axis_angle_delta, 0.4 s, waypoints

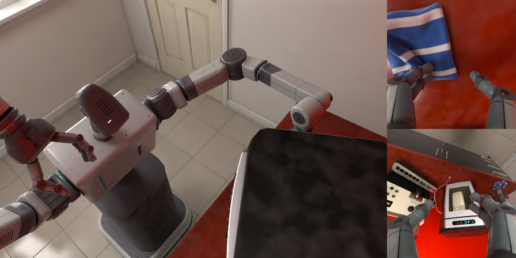R 339 -161 1362, 47 17 -87, -34 94 0, 69, tips 0 -44 146, 12 43 146, -12 43 147. L 619 460 935, 8 3 -100, 93 35 9, 70, tips 0 44 145, 12 -43 147, -12 -44 147. Camera 763 -191 1868, -46 42 -78, 75 65 -9

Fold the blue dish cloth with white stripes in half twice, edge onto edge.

right position: 0.0 0.0 0.0; gripper: 6.9; thumb: 0.0 0.0 0.0; index: 0.0 0.0 0.0; middle: 0.0 0.0 0.0
left position: 3.4 0.4 0.0; rotation: 0.10 -0.26 -0.96 7.0; gripper: 6.8; index: 0.0 0.0 0.0; middle: 0.0 0.5 0.1
